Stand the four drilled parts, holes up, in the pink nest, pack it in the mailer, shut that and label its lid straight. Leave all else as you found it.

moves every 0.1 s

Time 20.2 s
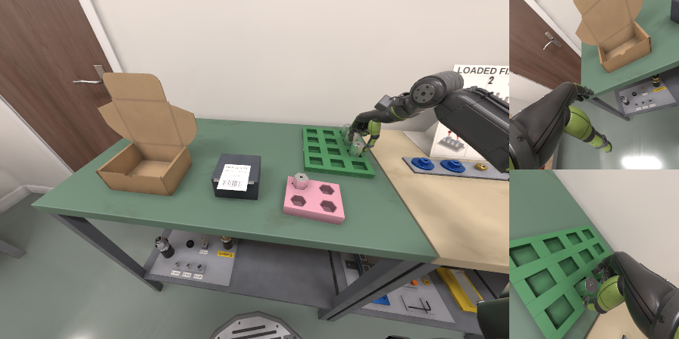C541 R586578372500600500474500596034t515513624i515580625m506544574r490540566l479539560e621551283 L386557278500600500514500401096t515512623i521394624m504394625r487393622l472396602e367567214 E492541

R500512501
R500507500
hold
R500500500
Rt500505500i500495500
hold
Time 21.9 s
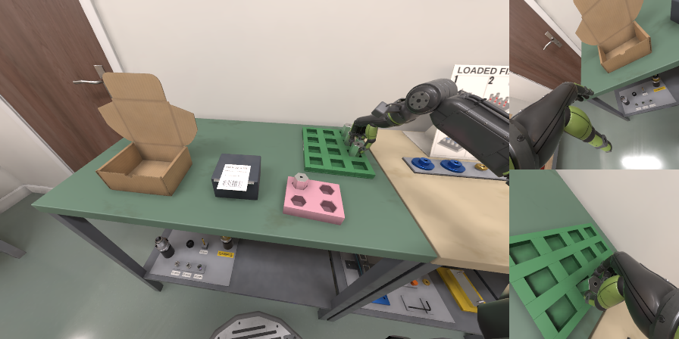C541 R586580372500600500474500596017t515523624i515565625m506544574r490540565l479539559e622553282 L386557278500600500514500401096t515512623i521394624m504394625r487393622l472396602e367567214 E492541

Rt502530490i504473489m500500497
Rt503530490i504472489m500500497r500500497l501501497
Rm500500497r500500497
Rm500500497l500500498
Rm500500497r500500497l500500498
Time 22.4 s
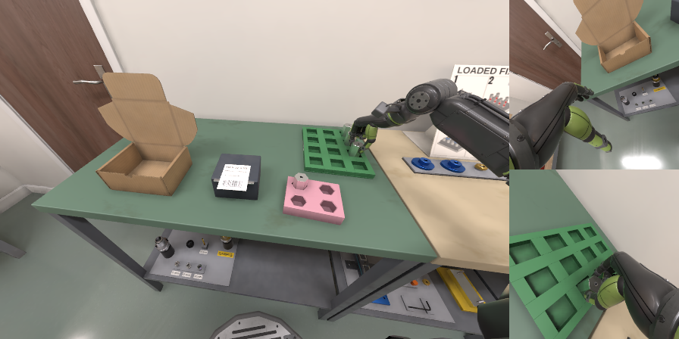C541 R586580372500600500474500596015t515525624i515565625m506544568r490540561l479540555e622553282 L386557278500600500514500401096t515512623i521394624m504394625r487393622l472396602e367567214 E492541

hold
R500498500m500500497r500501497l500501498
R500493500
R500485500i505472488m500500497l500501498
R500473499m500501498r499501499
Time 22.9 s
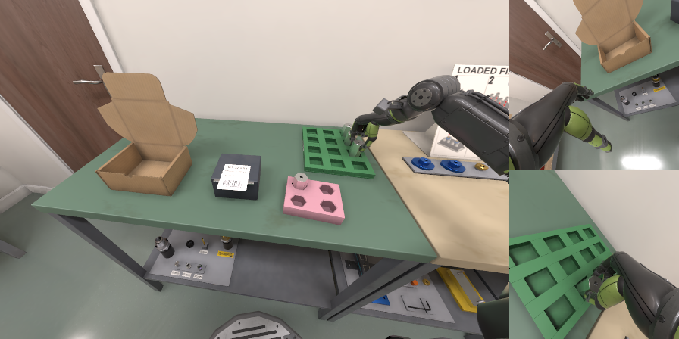C541 R586578372500600500474500596015t515525624i515565625m506544564r490541557l479541552e621552283 L386557278500600500514500401096t515512623i521394624m504394625r487393622l472396602e367567214 E492541

R498463498
R493461492500497500500
R486467484500494499500r500501499l500501500
R477479473500491499500
R469490464500488500500e507497488
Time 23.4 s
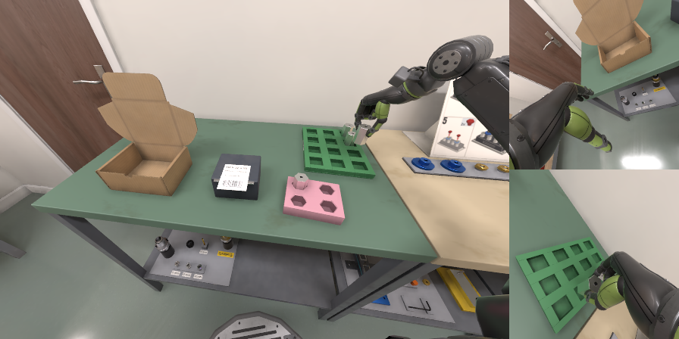C541 R581561365501600501466500594015t515525624i515565625m506545563r490542556l478542551e620548284 L386557278500600500514500401096t515512623i521394624m504394625r487393622l472396602e368567214 E492541

R466496460499487501500e508498486
R465497459499486500500
R465498459499486500500
R465498459499486501500
R465498460499486501500
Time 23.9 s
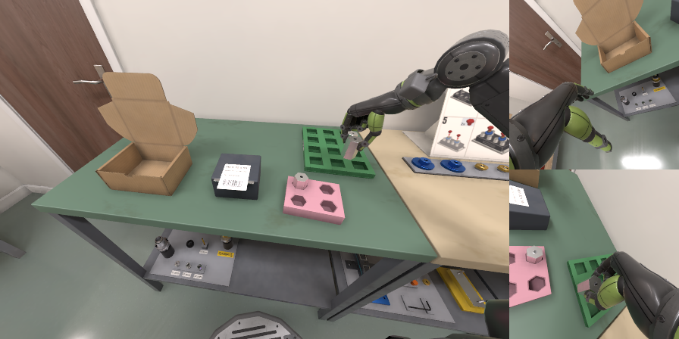C541 R562560343500600501443500582015t515525624i515565625m506545563r490543556l478542551e624547278 L386556278500600500514500401096t515512623i521394624m504394625r487393622l472396602e367567214 E492541

R465498460499486500500
R469501465500488500500
R475507472499490501500
R485516483499494501500
R494523493
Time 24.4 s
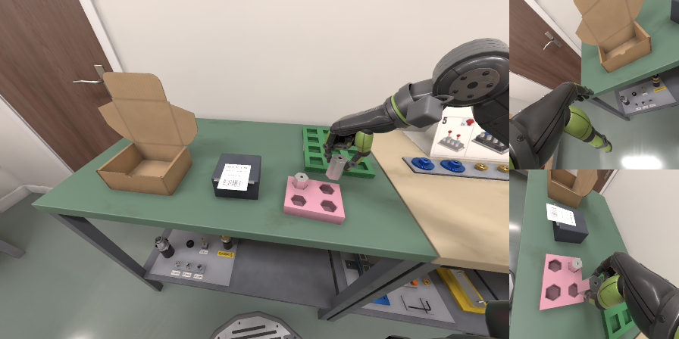C541 R548563327501600500429500570015t515525624i515565625m506545563r490543556l478542551e624548278 L386556278500600500514500401096t515512623i521394624m504394625r487393622l472396602e368567214 E492541

R499521498
R501514500
R501506500
hold
hold
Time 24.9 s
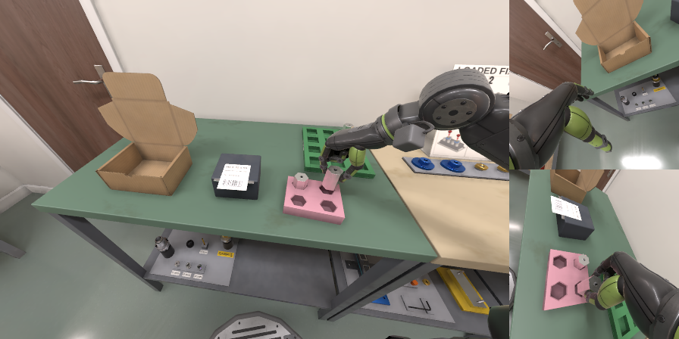C541 R548570326500600500428500570015t515525624i515565625m506545563r490543556l478542551e626550275 L386556278500600500514500401096t515512623i521394624m504394625r487393622l472396602e368567214 E492541

hold
R500501501
R500503502
R500505502500499500500
R501505502
R501505501
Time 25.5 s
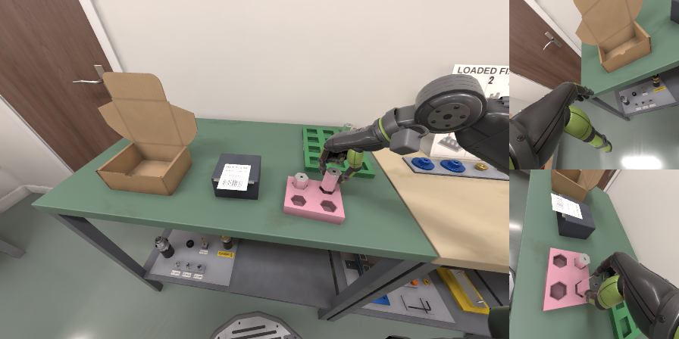C541 R548572327500600500428500569015t515525624i515565625m506545563r490543556l478542551e626551275 L386556278500600500514500401096t515512623i521394624m504394625r487393622l472396602e368567214 E492541

R500504501
R500504501
R500505500
R500505500
R500505501
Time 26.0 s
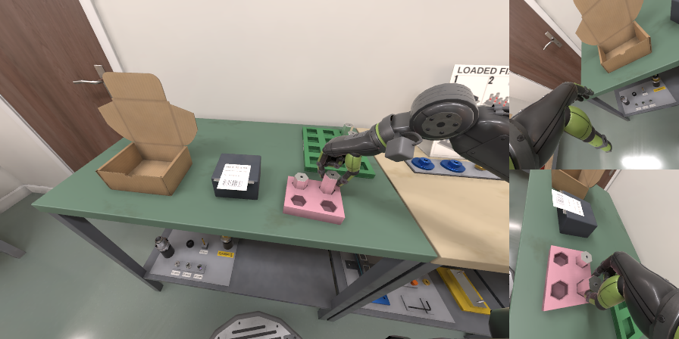C541 R548575327500600500428500569015t515525624i515565625m506545563r490543556l478542551e626551274 L386556278500600500514500401096t515512623i521394624m504394625r487393622l472396602e368567214 E492541

R500505501
R501505500
R501505500
R500505500
R500505501
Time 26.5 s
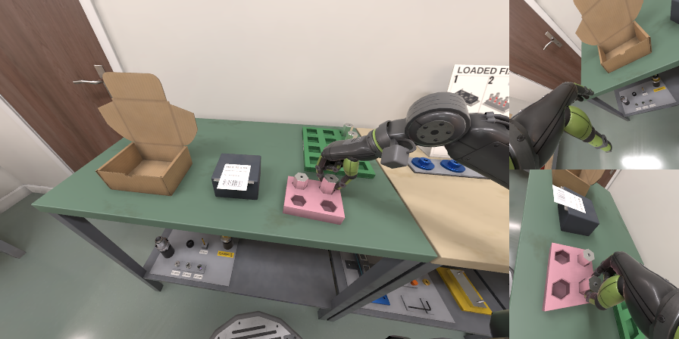C541 R548578327500600500428500569015t515525624i515565625m506545563r490543556l478542551e626552273 L386556278500600500514500401096t515512623i521394624m504394625r487393622l472396602e368567214 E492541

R500505501
R500505500
R500505500
R500504500
hold
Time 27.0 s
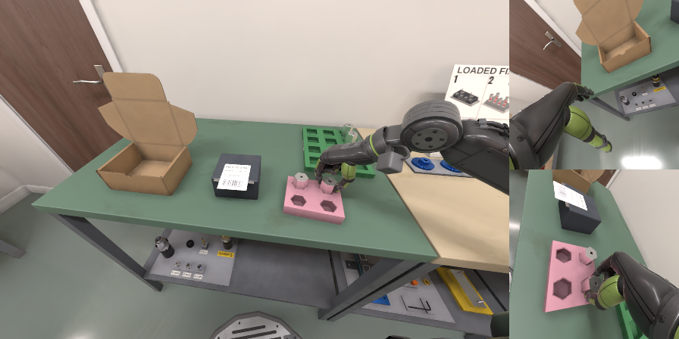C541 R548580327500600501428500569015t515525624i515565625m506545563r490543556l478542551e627553273 L386556279500600500514500401096t515512623i521394624m504394625r487393622l472396602e368567214 E492541

R501502500
hold
hold
R500499501500500500500
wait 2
R501500500
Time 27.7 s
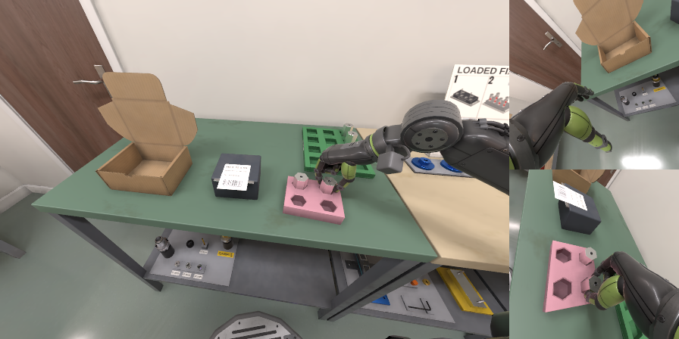C541 R548580327500600501428500569015t515525624i515565625m506545563r490543556l478542551e627553273 L386556278500600500514500401096t515512623i521394624m504394625r487393622l472396602e368567214 E492541

hold
Rt501517495i502484495
Rt500502500i500498500
Rt500498500i500502500
Rt500496500i500503500
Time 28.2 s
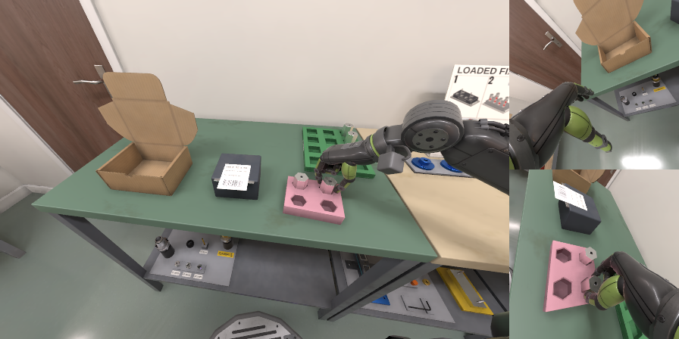C541 R548580327500600501428500569019t515523624i515568625m506545563r490543556l478542551e627553273 L386556278500600500514500401096t515512623i521394624m504394625r487393622l472396602e368567214 E492541

Rt500492500i500508500m500500502r500499502l500499501
Ri500509500m500499506r500499504l501498503
Rt500497500i500506500m500500506r500499503l501498506
Rm500500506r500499506l500500504
R500498500t500501500m500499505l500499502
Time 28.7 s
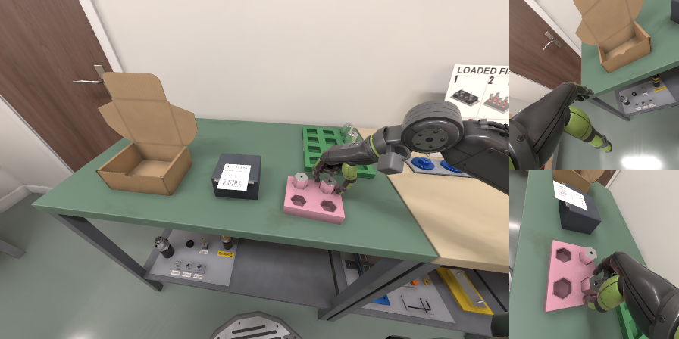C541 R548580327500600501428500569029t515517624i515576625m506545571r490541562l478540556e627553272 L386556278500600500514500401096t515512623i521394624m504394625r487393622l472396602e368567214 E492541

R500495500m500499504r500499505l500500502
R500486500r500500502
R500473501r500500502
R503467505499501500500t500497500i500504500m500500501l500500501
R508469512499503500500
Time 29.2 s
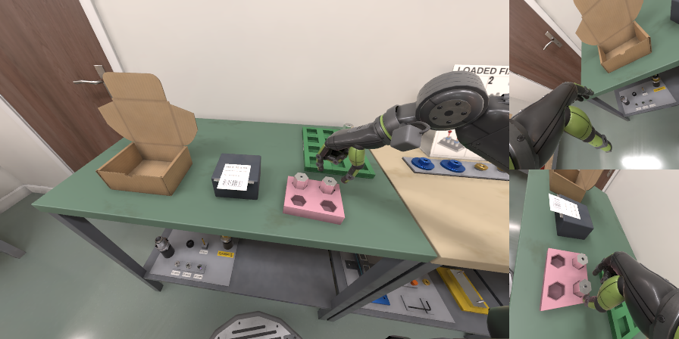C541 R549569328500600500429500570030t515516624i515578625m506544574r490540566l478540558e625551276 L386556279500600500514500401096t515512623i521394624m504394625r487393622l472396602e368567214 E492541

R516477522500506500500
R524488533500508500500l501500501
R530496540500510500500
R531499542500511500500l501499501
R531498542500511499500
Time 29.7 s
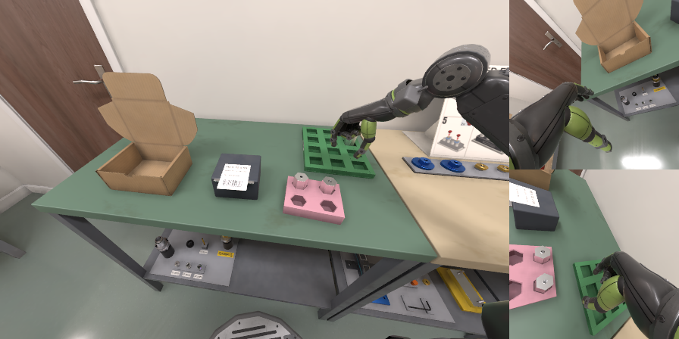C541 R562564347500600500442500581033t515514624i515580625m506544574r490540566l479539560e623550280 L386556278500600500514500401096t515512623i521394624m504394625r487393622l472396602e367567214 E492541

R531498543500511499500
R531499543501512500500e493495511
R531499543501512500500
R532498543501511499500
R531498543501511499500
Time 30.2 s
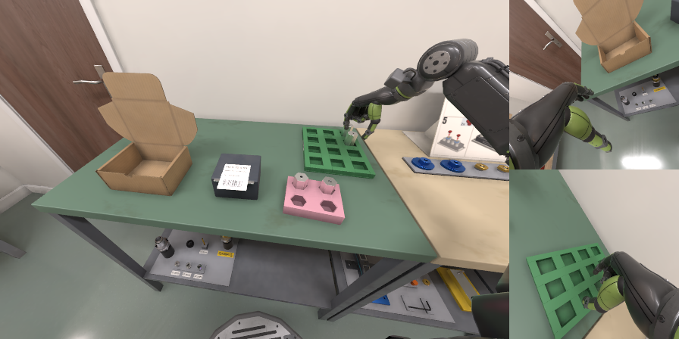C541 R579563370500600499459501591033t515514624i515580625m506544574r490540566l479539560e618548287 L386556278500600500514500401096t515512623i521394624m504394625r487393622l472396602e367567214 E492541

R531498543501512500500
R529499541501511500500
R524504534501509499500
R516512523501506499500
R509516512501504499500
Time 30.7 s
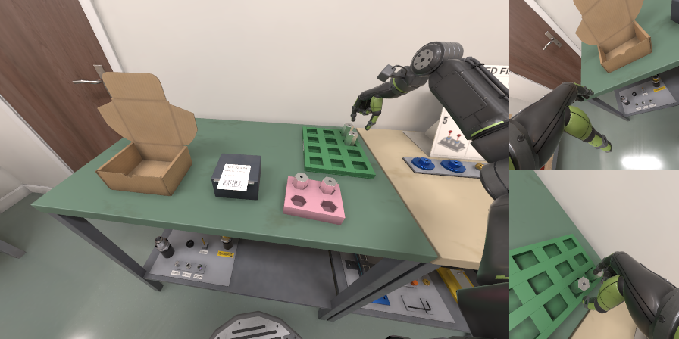C541 R591566387500600499475501597033t515514624i515580625m506544574r490540566l479539560e610547297 L386557278500600500514500401096t515512623i521394624m504394625r487393622l472396602e368567214 E492541

R504514504
R502509501
hold
hold
hold
hold
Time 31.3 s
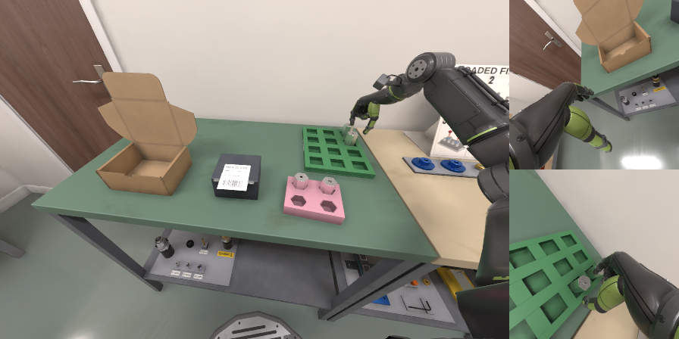C541 R592570388500600500475500597033t515514624i515580625m506544574r490540566l479539560e610549297 L386556278500600500514500401096t515512623i521394624m504394625r487393622l472396602e368567214 E492541

R498502500500499500500
R496506501
R495512503500498500500
R494516504500498500500
R496517502
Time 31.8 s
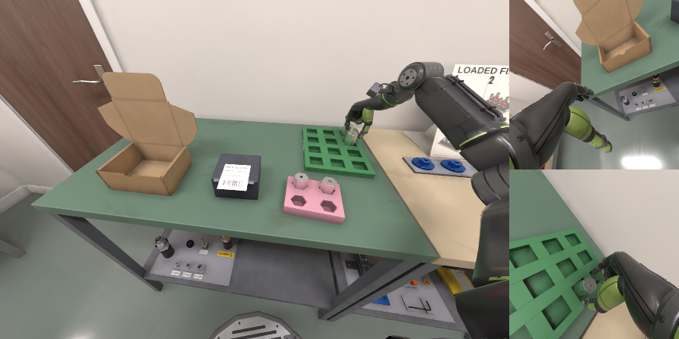C541 R589576389500600500473500596033t515514624i515580625m506544574r490540566l479539560e610551297 L386556278500600500514500401096t515512623i521394624m504394625r487393622l472396602e368567214 E492541

R498515500
R500511499
R500507499
hold
hold
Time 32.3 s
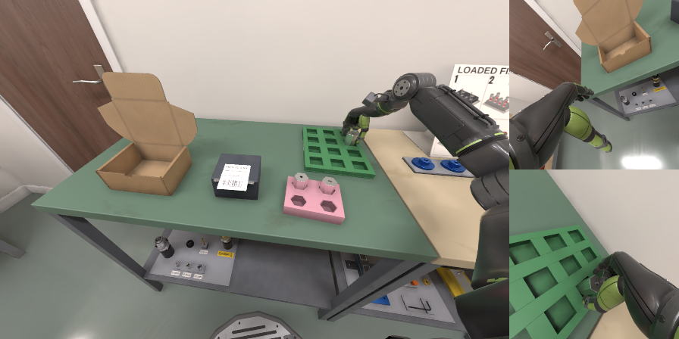C541 R589580389500600500473500596033t515514624i515580625m506544574r490540566l479539560e611553297 L386556278500600500514500401096t515512623i521394624m504394625r487393622l472396602e367567214 E492541

R500499500
Rt500505500i500495500
R500499500500499500500
Rt500505500i500495500
Rt500504500i500495500
Rt500504500i500495500
